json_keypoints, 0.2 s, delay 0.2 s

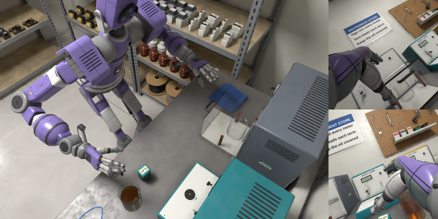R 399 -342 1010, 71 65 -26, 68 -55 49, 96, tips 15 -12 123, 21 106 124, 4 106 125, -13 107 122. L 445 199 1008, 79 -25 -56, -50 26 -83, 96, tips 15 12 123, 21 -106 124, 4 -106 125, -13 -107 122. Camera 781 -561 1845, -38 48 -79, 79 62 0
{"right": {"points": [314.2, -420.2, 1042.2, 359.8, -310.2, 982.3, 439.0, -373.5, 1038.6], "thumb": [15.0, -12.0, 123.1], "index": [21.1, 105.7, 124.2], "middle": [4.0, 106.2, 125.3], "ring": [-12.5, 106.8, 121.6]}, "left": {"points": [349.7, 228.7, 1075.0, 415.9, 213.9, 960.3, 473.8, 184.0, 1056.2], "thumb": [15.0, 12.0, 123.1], "index": [21.1, -105.7, 124.2], "middle": [4.0, -106.3, 125.3], "ring": [-12.5, -106.9, 121.6]}}

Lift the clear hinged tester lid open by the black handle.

{"right": {"points": [314.1, -420.2, 1041.4, 359.7, -310.2, 981.5, 438.9, -373.6, 1037.7], "thumb": [14.9, -11.9, 123.1], "index": [21.1, 105.6, 124.3], "middle": [3.9, 106.2, 125.3], "ring": [-12.6, 106.7, 121.6]}, "left": {"points": [352.8, 215.5, 1069.6, 422.8, 198.5, 961.1, 474.7, 176.2, 1045.4], "thumb": [15.0, -0.3, 124.2], "index": [21.1, -94.3, 125.4], "middle": [4.0, -93.6, 125.3], "ring": [-12.5, -94.0, 121.6]}}
